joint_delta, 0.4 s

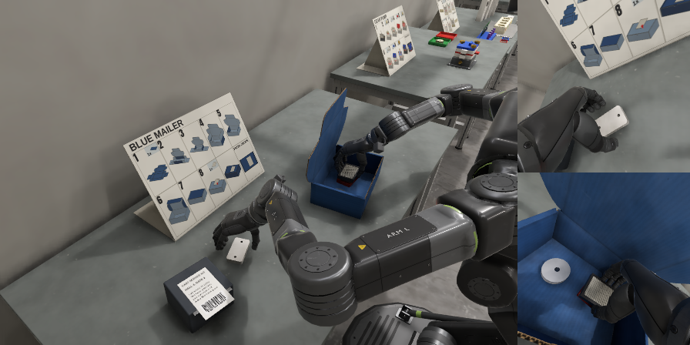R joints 62 51 -80 125 32 -74 68, 429 -148 821, 0 0 -100, 99 17 0, 48, tips 15 14 125, 21 78 125, 3 78 125, -12 78 121, -28 74 109. L joints 78 60 -93 104 41 -65 80, 523 323 815, -1 0 -100, -93 -36 1, 69, tips 15 -5 124, 21 -89 125, 4 -89 125, -13 -89 122, -28 -91 109. Torso joints 264. Base. Camera 80 826 1550, 48 -64 -60, -80 -61 1

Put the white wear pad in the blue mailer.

R499502500502500501500485t500521496i500487498m500495499r501497500l500500500 L499498500501499498502501t500500500i500500500m500500500r500500500l500500500 B500500500
